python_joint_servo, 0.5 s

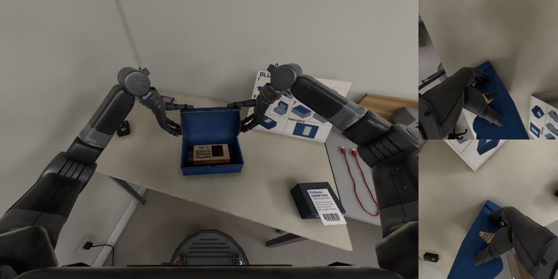R joints 76 40 -67 88 92 -81 139, 535 -109 1015, 10 88 -47, 1 -47 -88, 96, tips 15 -13 123, 21 106 124, 4 107 125, -12 107 122, -27 101 104. L joints 56 30 -37 96 70 -99 148, 522 97 1015, 21 -85 -47, 6 -47 88, 96, tips 15 13 123, 21 -106 124, 4 -106 125, -12 -107 121, -28 -104 102. Torso joints 322. Base. Head 0 49. Camera 82 0 1409, 64 0 -77, 0 -100 0
right.servo_j([1.323, 0.702, -1.170, 1.536, 1.597, -1.418, 2.421])
right.gripper.move(0.096)
right.move_thumb(0.015, -0.013, 0.123)
right.move_index(0.021, 0.106, 0.124)
right.move_middle(0.004, 0.107, 0.125)
right.move_ring(-0.012, 0.107, 0.122)
right.move_little(-0.027, 0.101, 0.104)
left.servo_j([0.985, 0.520, -0.653, 1.669, 1.223, -1.733, 2.589])
left.gripper.move(0.096)
left.move_thumb(0.015, 0.013, 0.123)
left.move_index(0.021, -0.106, 0.124)
left.move_middle(0.004, -0.106, 0.125)
left.move_ring(-0.012, -0.107, 0.121)
left.move_little(-0.028, -0.104, 0.102)
torso.move(0.322)
base.move(0.000, 0.000, 0.000)
head.move(-0.002, 0.849)

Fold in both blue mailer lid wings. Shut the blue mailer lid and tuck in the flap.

right.servo_j([1.200, 0.836, -1.205, 1.855, 1.317, -1.188, 2.570])
right.gripper.move(0.092)
right.move_thumb(0.015, -0.012, 0.123)
right.move_middle(0.004, 0.106, 0.125)
right.move_little(-0.028, 0.104, 0.102)
left.servo_j([0.818, 0.610, -0.712, 1.962, 0.981, -1.560, 2.677])
left.gripper.move(0.092)
left.move_thumb(0.015, 0.012, 0.123)
left.move_middle(0.003, -0.107, 0.126)
left.move_ring(-0.012, -0.106, 0.121)
torso.move(0.323)
head.move(0.000, 0.848)
